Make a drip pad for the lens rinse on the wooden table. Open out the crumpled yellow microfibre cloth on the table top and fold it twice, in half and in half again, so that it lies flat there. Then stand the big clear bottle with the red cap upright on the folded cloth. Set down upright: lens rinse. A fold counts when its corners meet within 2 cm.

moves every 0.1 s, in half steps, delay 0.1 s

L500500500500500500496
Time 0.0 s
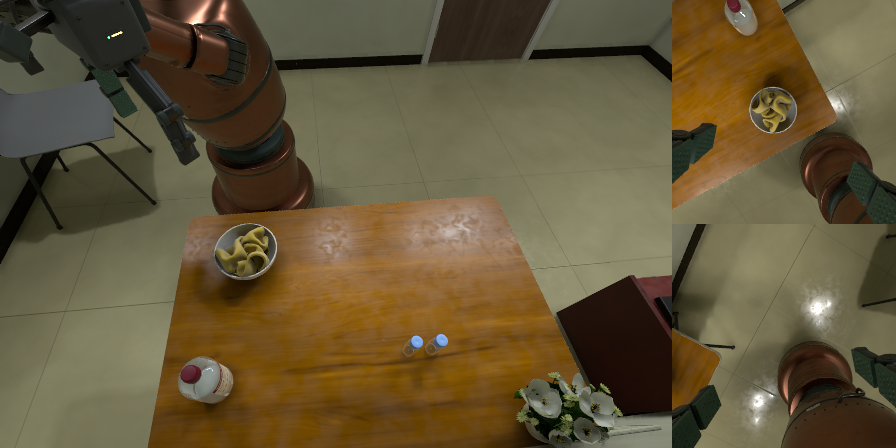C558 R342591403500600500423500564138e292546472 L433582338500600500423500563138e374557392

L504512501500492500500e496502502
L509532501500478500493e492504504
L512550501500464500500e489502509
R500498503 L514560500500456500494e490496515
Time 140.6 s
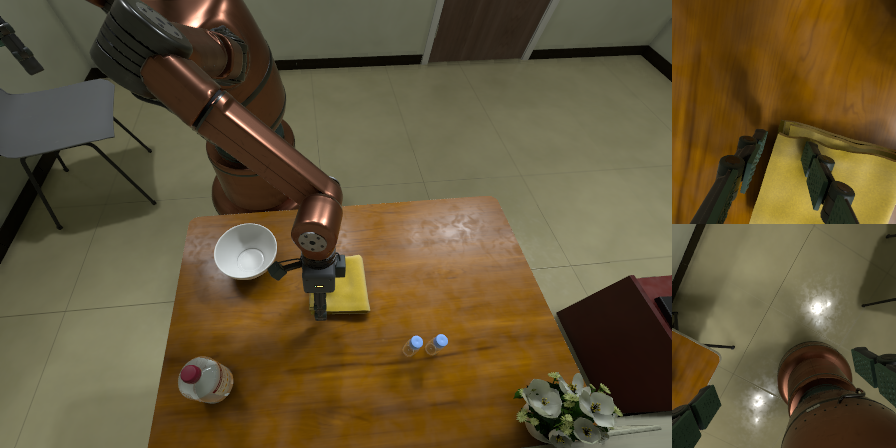C558 R342591403500600500423500564138e292546472 L489679311500599484497516599044e427566364

L500500507498500499486
L500500510
L500500510500500500487
L500500510
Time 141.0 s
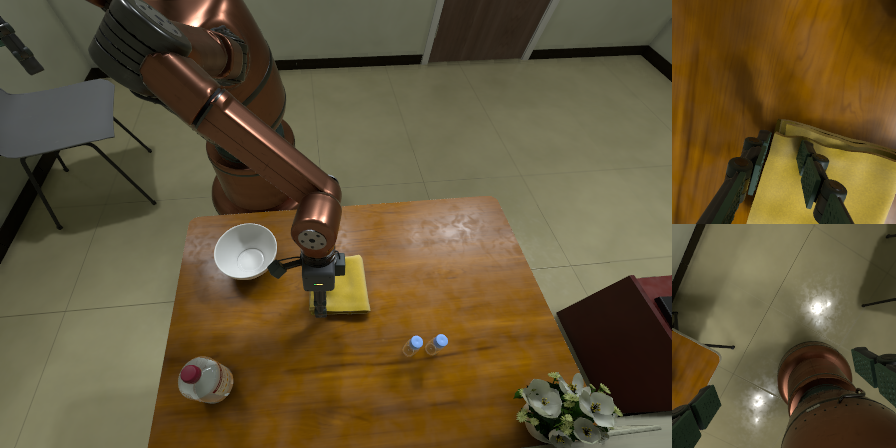C558 R342591403500600500423500564138e292546472 L489679312500599483497517599029e427565365

L500498510
hold
hold
hold
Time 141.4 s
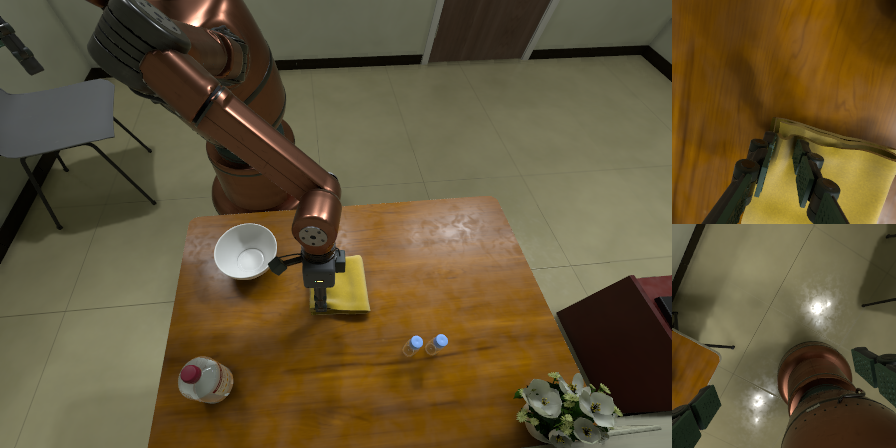C558 R342591403500600500423500564138e292546472 L489679313500599484497516599024e427564365

L499496502500500500496
L499494504500500500490
L500492507
L500494510500500500491
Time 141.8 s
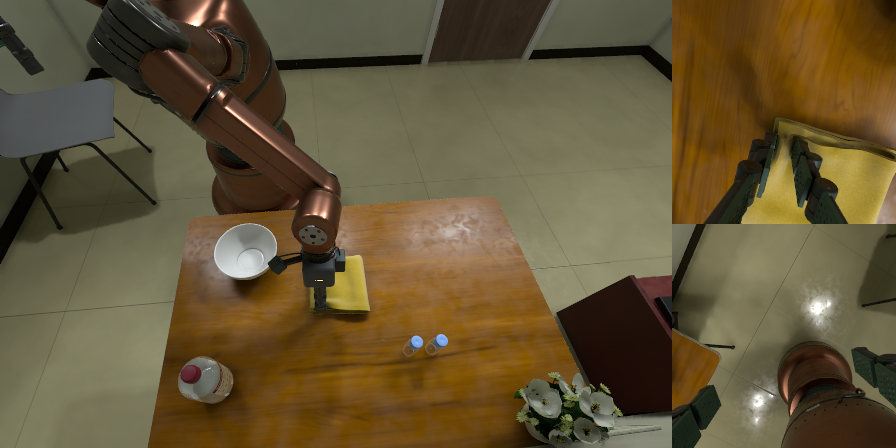C558 R342591403500600500423500564138e292546472 L489679313500599484497516599015e426563366

L499496512500500500493
L501498513
L500500510500500500497
hold
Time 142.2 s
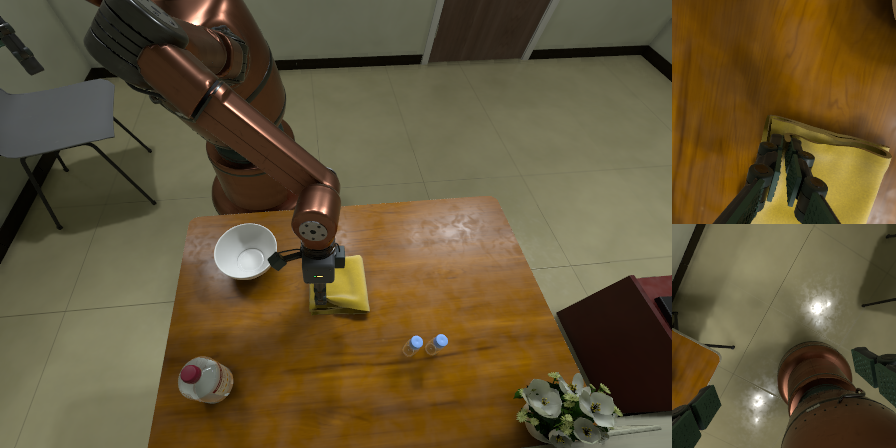C558 R342591403500600500423500564138e292546472 L489678315500599484497516599006e426562366

hold
hold
L500498500
hold
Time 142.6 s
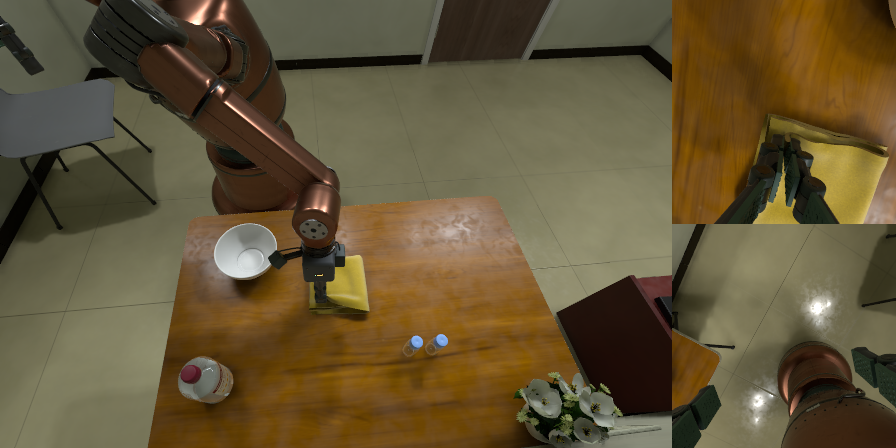C558 R342591403500600500423500564138e292546472 L489678316500599484497516599004e426562366

hold
hold
L497488505
L494478508
L488478514
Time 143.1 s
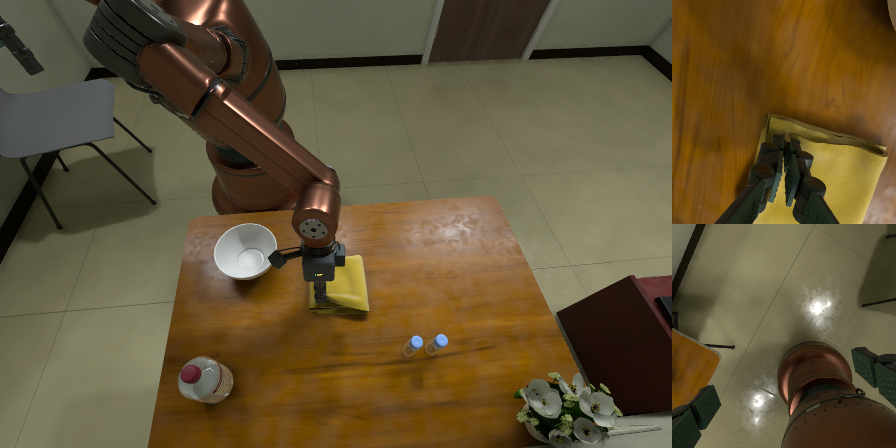C558 R342591403500600500423500564138e292546472 L489677316500599483497517599004e425562367

L482490515
L485506511
L490516507
L495514504
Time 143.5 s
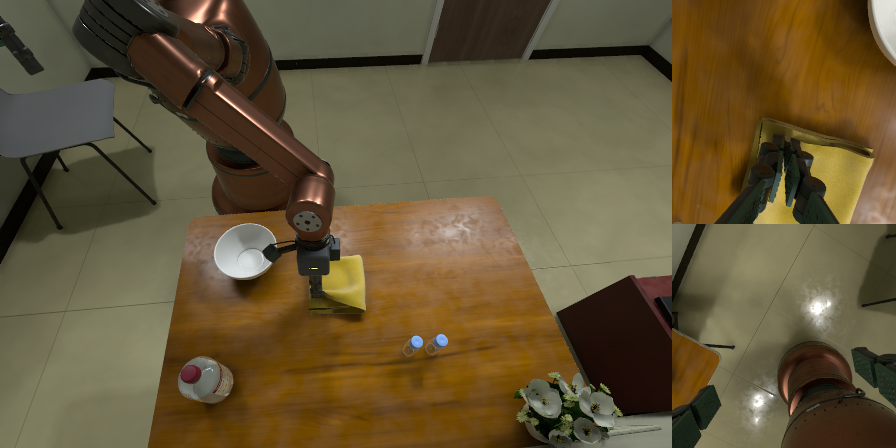C558 R342591403500600500423500564138e292546472 L486677318500599484497516599004e423560368

hold
L499502502
hold
hold
L500498500500500500510
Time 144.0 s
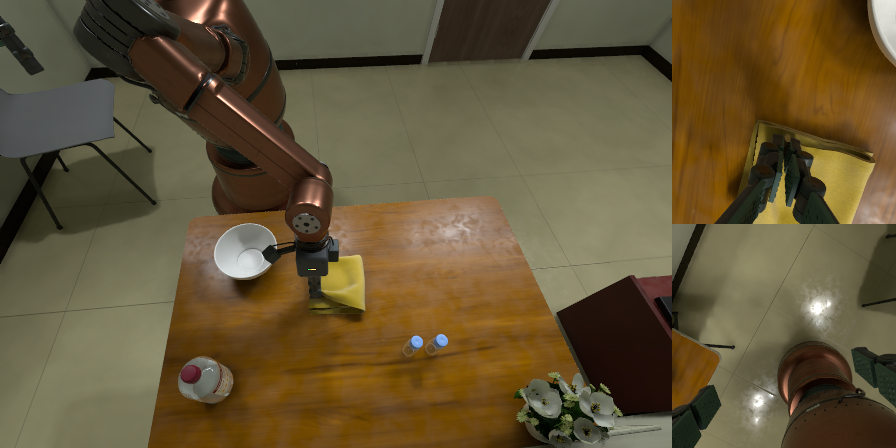C558 R342591403500600500423500564138e292546472 L486678318500599484497516599004e423560368

L500498500500500500518
L500494493
L502492484500500500528
L501490478
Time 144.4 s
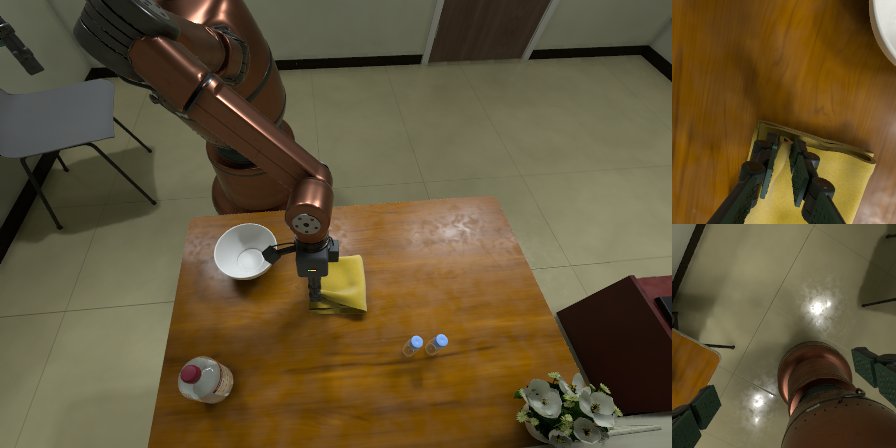C558 R342591403500600500423500564138e292546472 L486677317500599484497516599025e423561368

L502490477500500500522
L499480477507500500500
L499466480514500500513
L498456482519500501500
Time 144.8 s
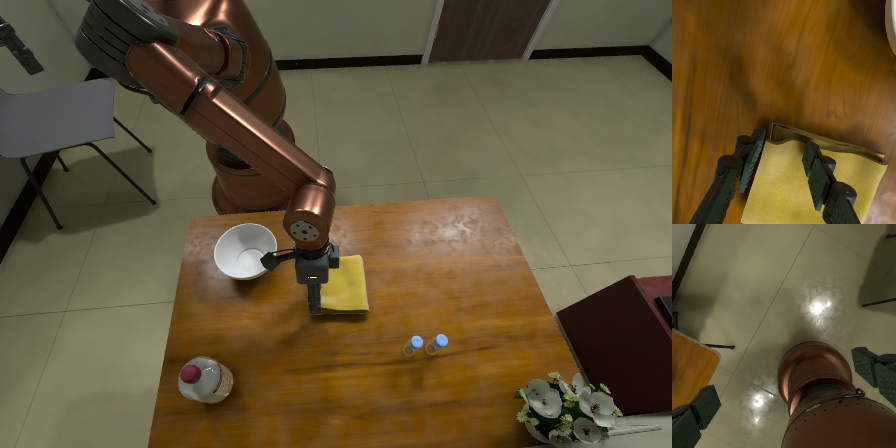C558 R342591403500600500423500564138e292546472 L486675313500599486497514599048e423562366

L497456483522500501500
L498468489
hold
hold
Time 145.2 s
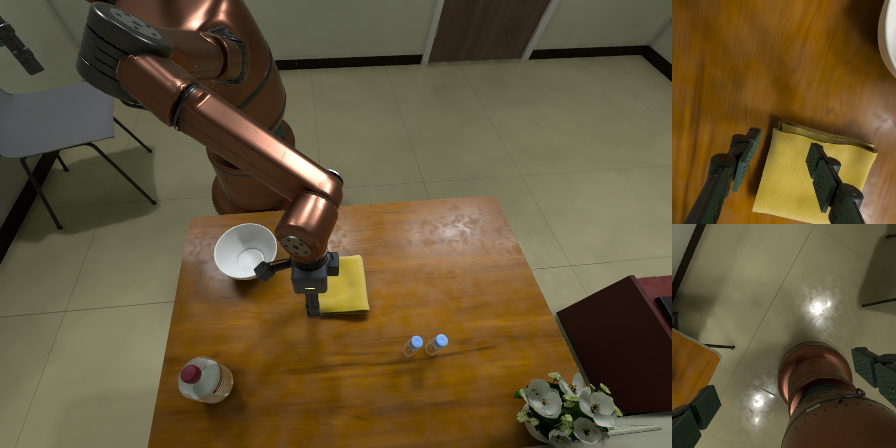C558 R342591403500600500423500564138e292546472 L485668311500600497497503600056e420568364

L500498503
hold
L501500506502498501490
L499500526502488501500
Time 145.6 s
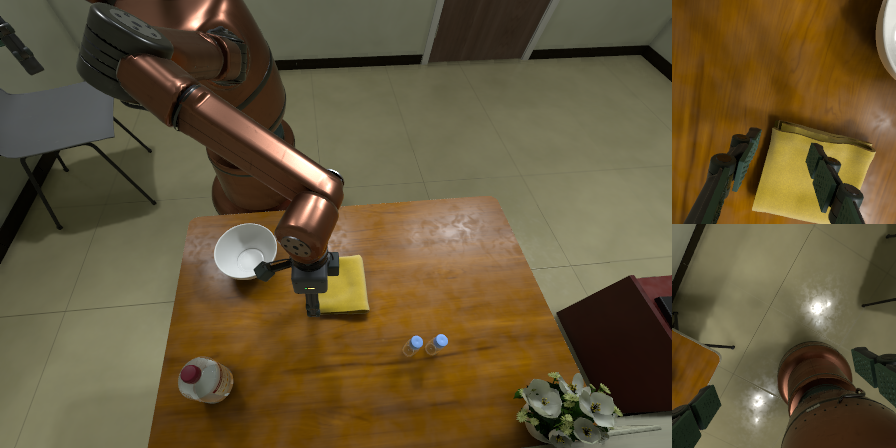C558 R342591403500600500423500564138e292546472 L486668311500600497497503600056e420567364

L497502549502476501477
L494504574502466501500
L494504589504460501477
L495508594504456501500e471480516
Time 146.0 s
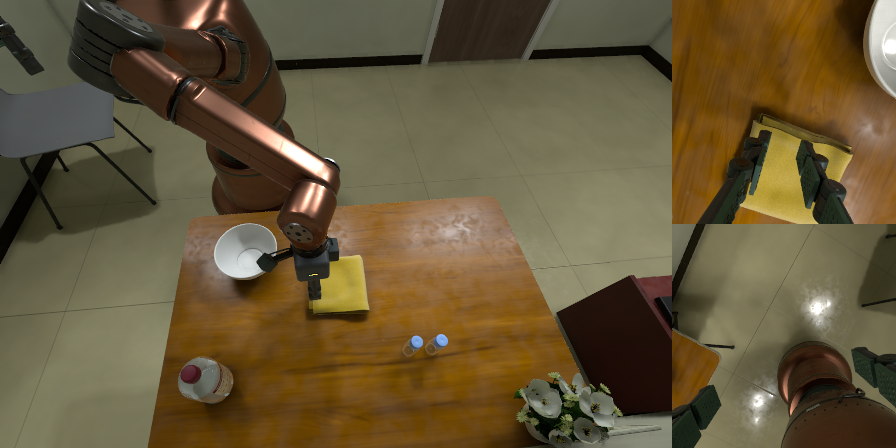C558 R342591403500600500423500564138e292546472 L485669319500600498482502598028e418566365

L495512594504456501492
L497526574504466501500
L497542552504478501500
L499558526
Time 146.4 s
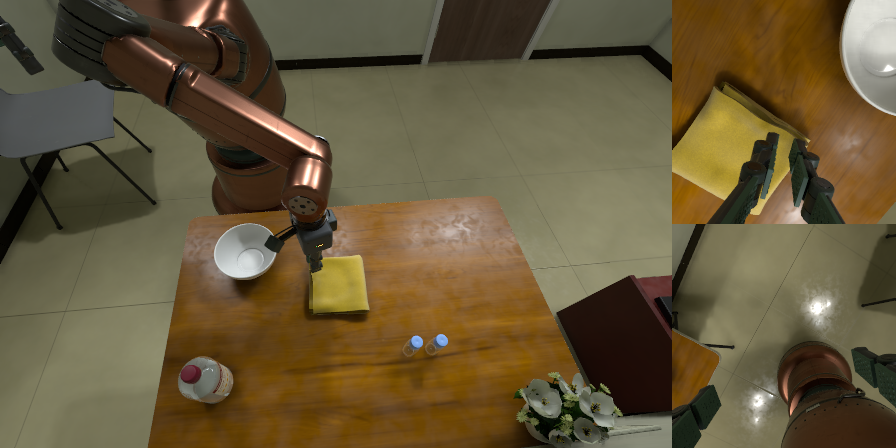C558 R342591403500600500423500564138e292546472 L484673335499600500459500591016e413563367

L499554512502496501504
L500508503
L500456500500500500507
L500424500
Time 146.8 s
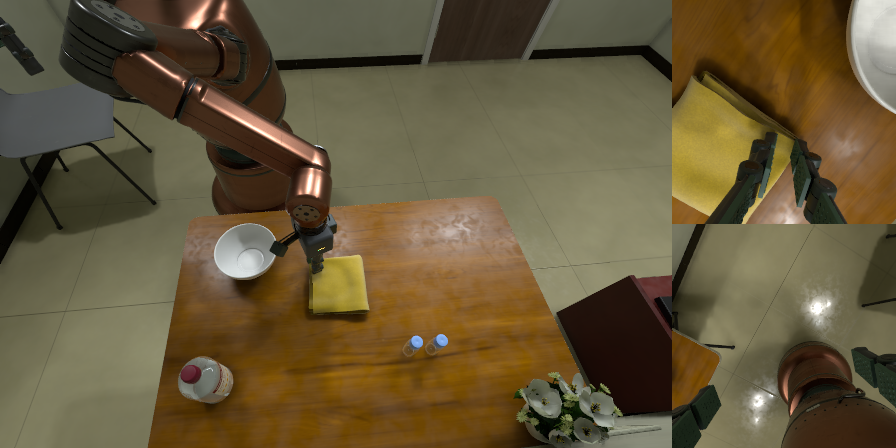C558 R342591403500600500423500564138e292546472 L484678336499600501457499590021e415566365

L499422502
L499448502
L500474500
hold
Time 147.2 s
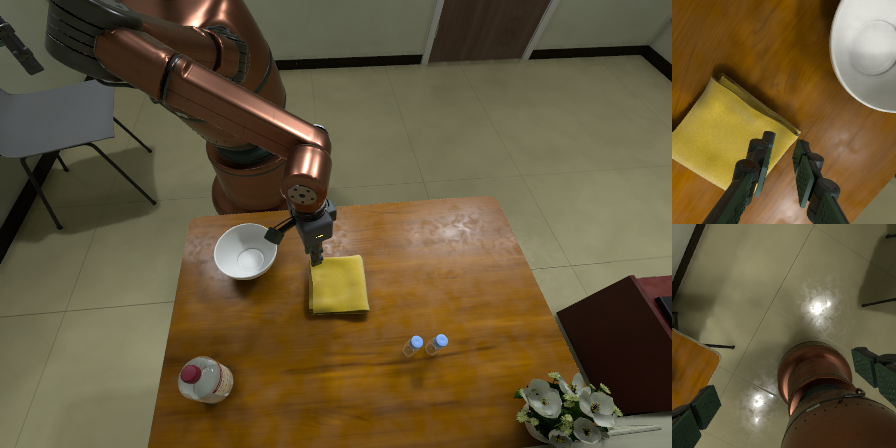C558 R342591403500600500423500564138e292546472 L484667336499600500457499590024e411562368

hold
hold
L493476493500490500503
L485454482497480500508e482490512
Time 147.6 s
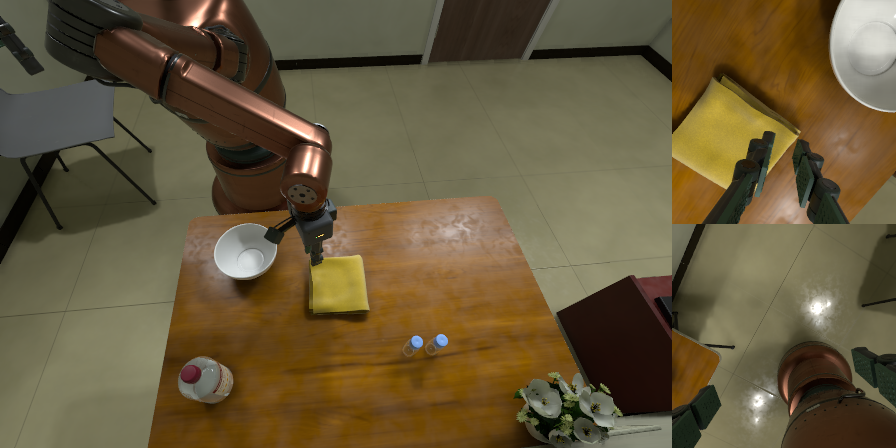C558 R342591403500600500423500564138e292546472 L484666336499600501457499590024e411562369

L475424470496470502500
L468408465497462505509
L462402456497458505500
L457408450497456505506
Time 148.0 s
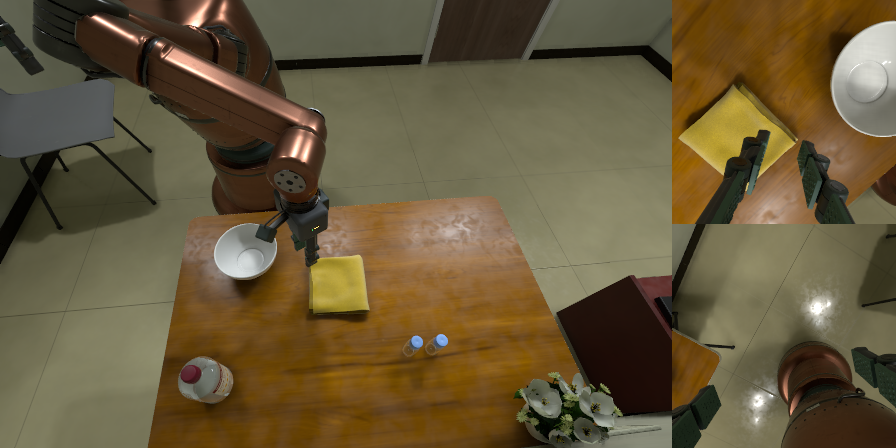C558 R342591403500600500423500564138e292546472 L480653331498600498441500581038e406560371

L451422441497456505500
L447438436497456505505e473508503
L443458428494458505500
L439470423492458504504
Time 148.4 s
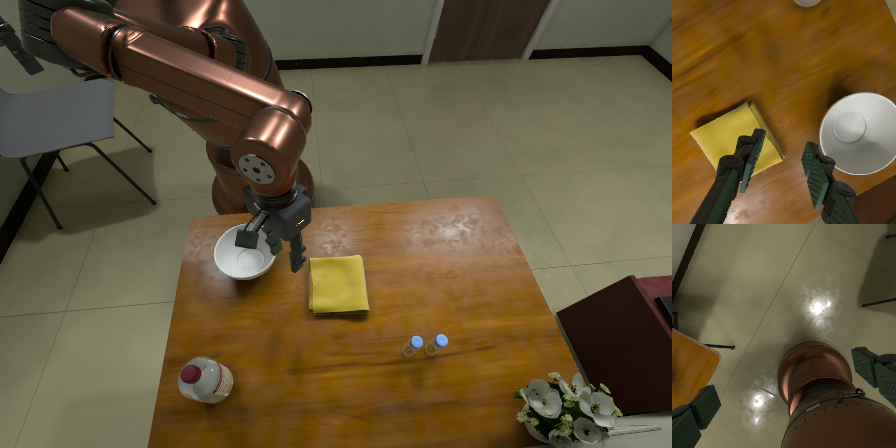C558 R342591403500600500423500564138e292546472 L471640321497600496422500563046e400561372

L431484417492458504500
L427492412492456504504
L427496409490456503500e471536489
L427498409490456503504e475538487
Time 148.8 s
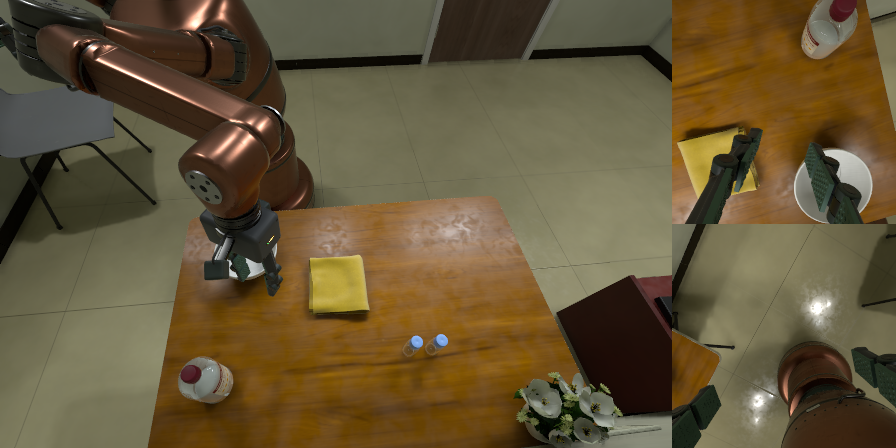C558 R341591403500600500423500564138e292546472 L460638306496599491409501541054e395566371

L427496409490456503500e477534491
L427498409490456503504
L427498409490456503500
L429498410490458503503
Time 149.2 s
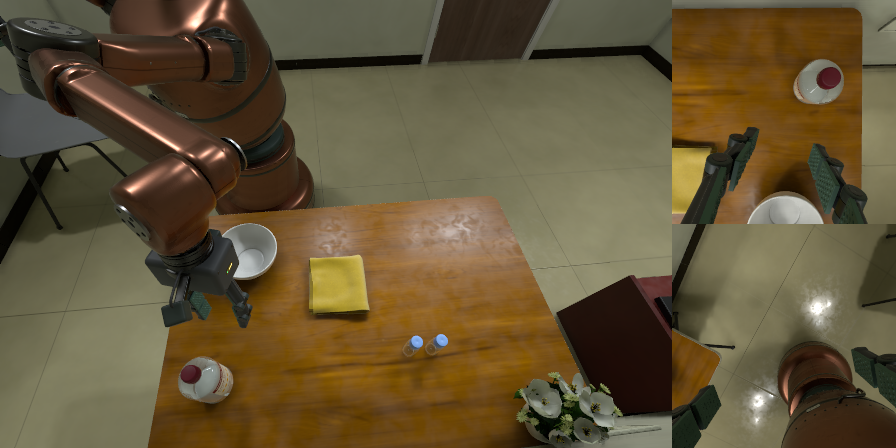C558 R342591403500600500423500564138e292545472 L447637290499599485401501515061e390573369

L434498419493462503500
L447498433493468503500
L467498460
L485498482496490502500
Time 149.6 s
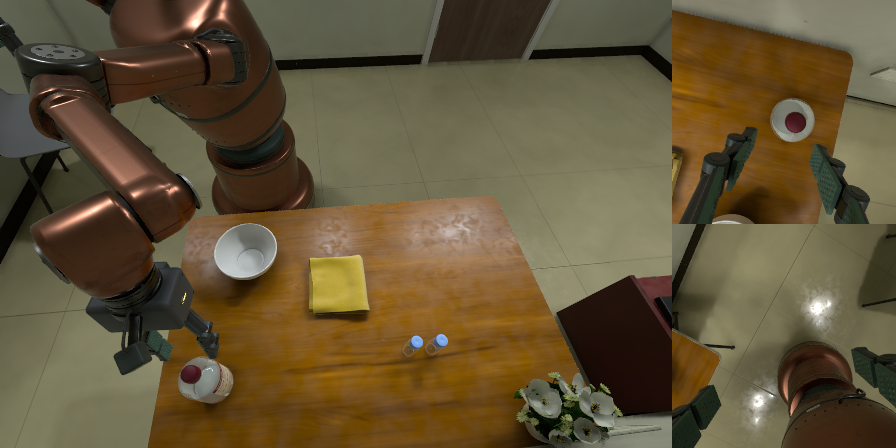C558 R342591403500600500423500564138e292546472 L436637277501598482400500493064e390580366

L496498495
hold
hold
L499512492500500500497
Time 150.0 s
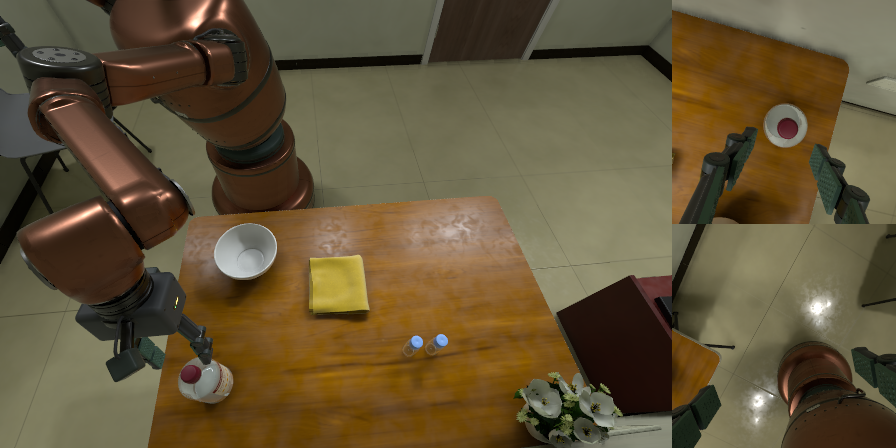C558 R342591403500600500423500564138e292545472 L435637275501598481400499490064e390581365

L495526482500500500492
L495544477
L496552478500500500496
L499552484
